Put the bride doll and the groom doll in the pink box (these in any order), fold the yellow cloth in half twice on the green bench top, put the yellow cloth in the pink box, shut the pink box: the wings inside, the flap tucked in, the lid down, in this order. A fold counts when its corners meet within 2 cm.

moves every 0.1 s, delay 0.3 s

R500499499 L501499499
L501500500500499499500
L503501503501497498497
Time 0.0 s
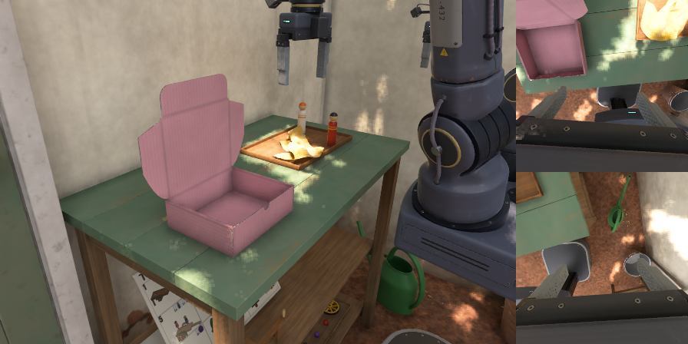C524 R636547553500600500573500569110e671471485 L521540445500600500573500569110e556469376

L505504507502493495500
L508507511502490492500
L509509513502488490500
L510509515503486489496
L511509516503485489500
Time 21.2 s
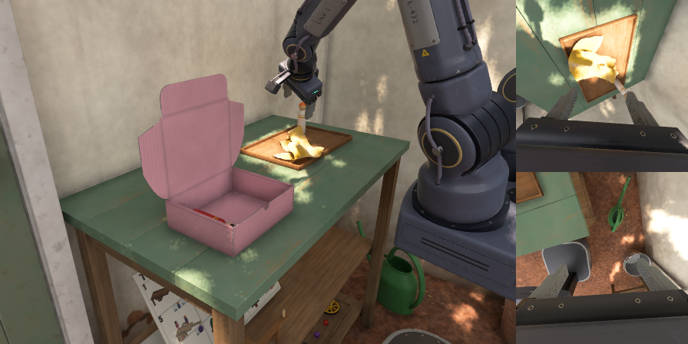C524 R636547553500600500573500569110e671471485 L525565490506575565439451562077e545472395

L509504529508487490500
L509504528508487490500
L509504528508487489497
L509504528508487489500
L508502529508487489500
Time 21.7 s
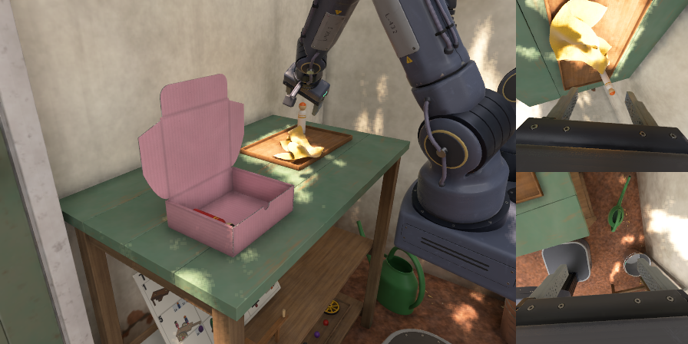C524 R636547553500600500573501569110e671471485 L529567506502566575419457540074e537478402

L509501529508487490500
L510502530508487490500
L509503529508487490500
L509504529508487489497
L509504528508487490507
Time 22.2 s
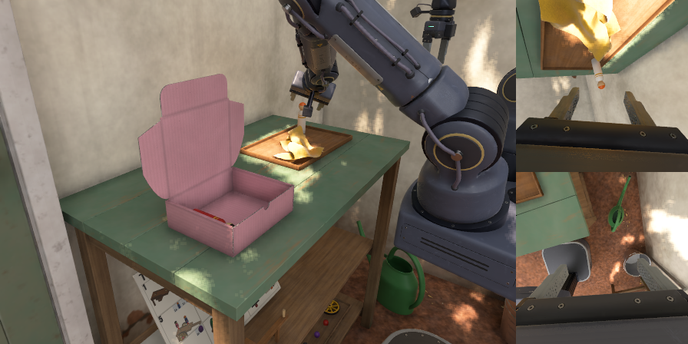C524 R636547553500600500573501569110e671471485 L534570521496556583405471515071e516497407

L509504528507488490505
L508505528507488491500
L506508528506489491506
L503515528505492494500
L498522528503496497497
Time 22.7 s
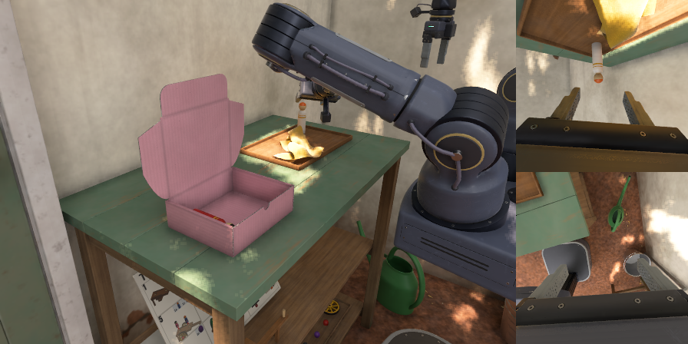C524 R636547553500600500573500569110e671471485 L538572536485547587401489489068e509517421

L495527528502498499500
L494528529501499499496
L493526528
L493523528
L494516522
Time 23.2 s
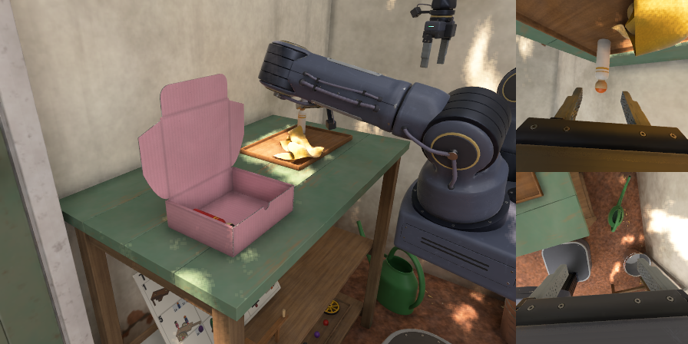C524 R636547553500600500573500569110e671471485 L538581552479542588403500477061e512533436

L497509515
L498503506
L500501501500501500503
hold
hold
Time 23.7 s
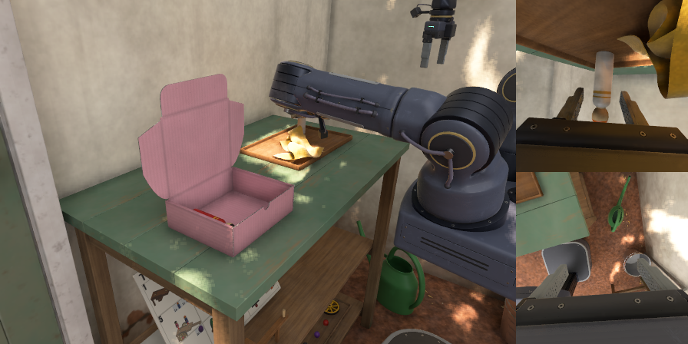C524 R636547554500600500573501569110e671470485 L535592565478542588403500476057e517543444

hold
L500498498500500500495
hold
L500499499
hold
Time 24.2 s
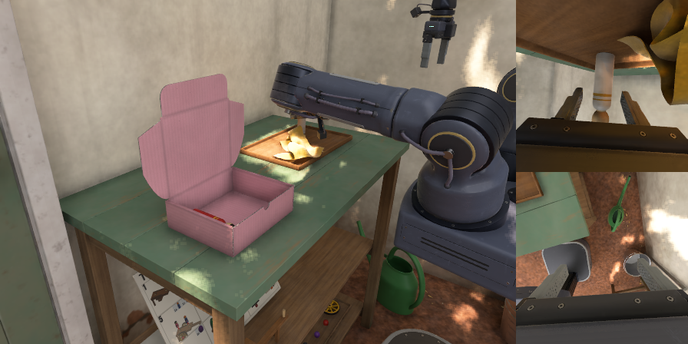C524 R636547553500600500573501569110e671471485 L535592565479542588403500477060e518543445

hold
L500499498500500500494
hold
L500499499500500501494
L500499499
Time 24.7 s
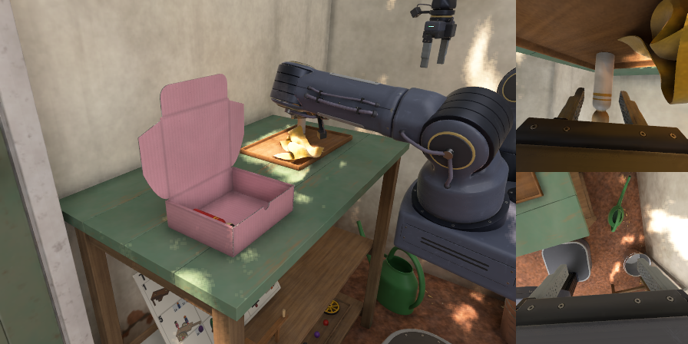C524 R636547553500600500573501569110e671471485 L535592565479542588403500477049e518543445

L500499499501500500494
hold
L500499499500500500494
L500498499500500500500
L500498499500500500494
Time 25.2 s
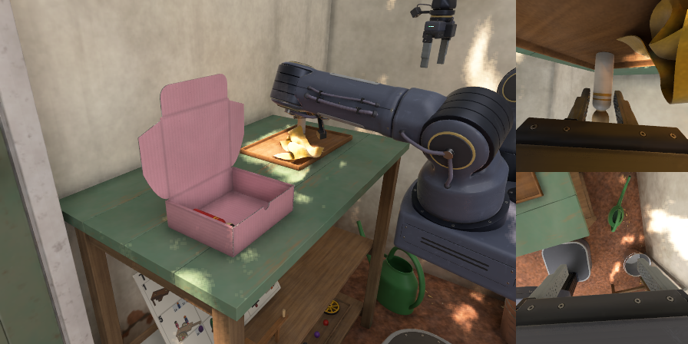C524 R636547553500600500573501569110e671470485 L535592565479542588403500477037e518543445

L500499498
L500499498500500500494
hold
hold
hold
L501492498
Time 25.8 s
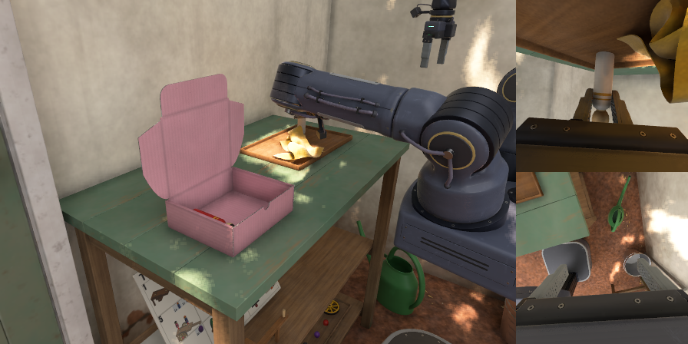C524 R636547553500600500573501569110e671470485 L535592565479542588403500477027e518543445

L501483498
L501469497
L501459494
L502455490499501501500
L502461486498504503500
L501472478496507506500
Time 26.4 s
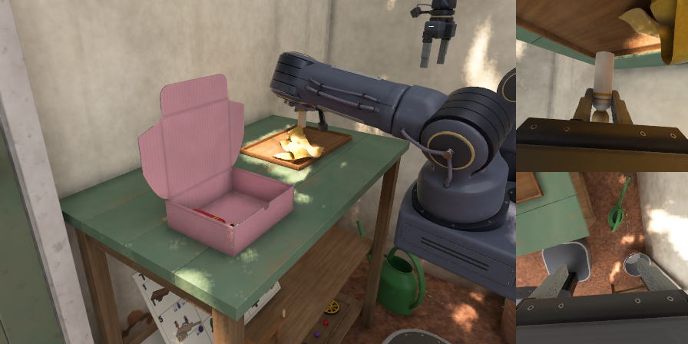C524 R636547554500600500573501569110e671471485 L535583565479542588403500477027e518538444

L499483470494510509500
L499490465493512511500
L499493462492513512500
L499496461492513511500
L499496462492513511500
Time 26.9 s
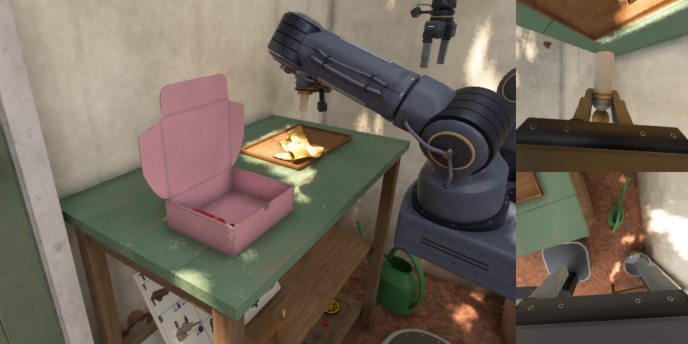C524 R636547553500600499573501569110e671471485 L536569555484546587401489488027e517519435

L499496462491514512500e511464473
L500496463491514512500
L499496463491513511500
L499496462492513511500
L498495461492513512500
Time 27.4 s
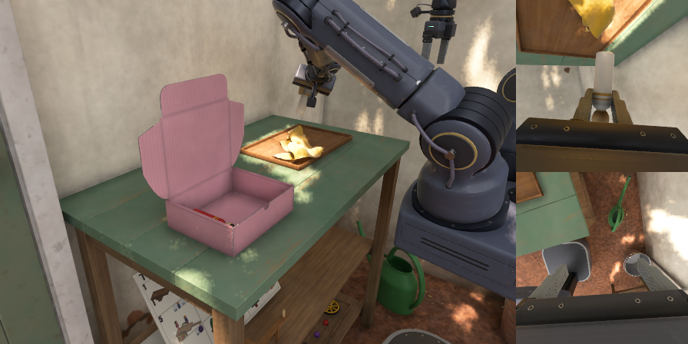C524 R636547553500600500573501569110e671470485 L535566535494556583406468514027e518501420

L499497462492513512500
L500497462492514512500
L500497461492514512500
L498498461492514512500
L496499460491514512500
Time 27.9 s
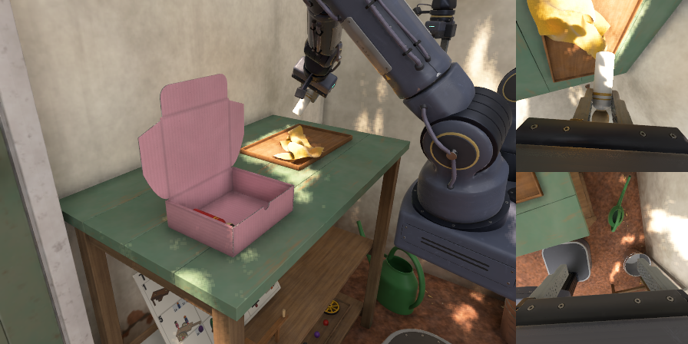C524 R636547553500600499573501569110e671470485 L534565514499567574423453542027e523488402

L493501461491514511500
L491503459491514512500
L488505458492514512500
L488505458492513512500
L487506459492513512500
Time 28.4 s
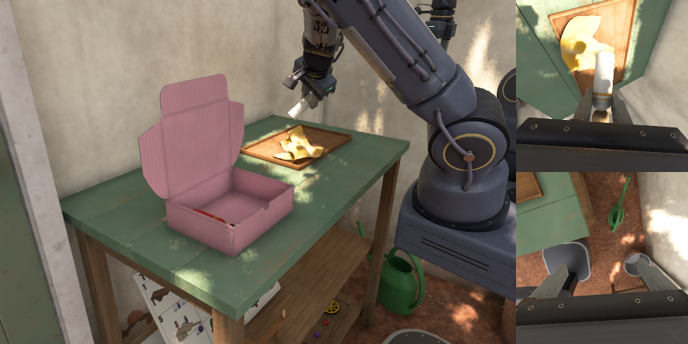C524 R636547553500600499573501569110e671470485 L532565496501577564444447564027e521489388

L488506459491513512500
L487506458491513512500
L487505457491514512500
L487505457492514511500
L486504458492513511500
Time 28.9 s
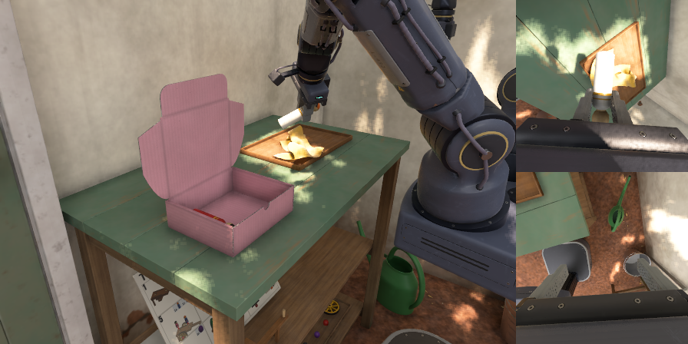C524 R636547553500600500573501569110e671471485 L526568475497585553473449581027e524489373

L484505458492513512500
L482506461492513512500
L478508463492513512500
L473509464491513512500
L471509465492513512500
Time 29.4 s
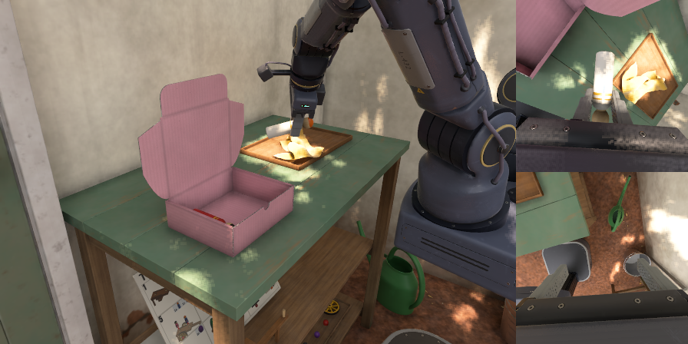C524 R636547553500600500573501569110e671471486 L518571453490590542503459591027e532487358

L471508466492513512500
L471508466492513512500
L471508467492513512500e507504487
L470510467492513512500
L470512470492512511500
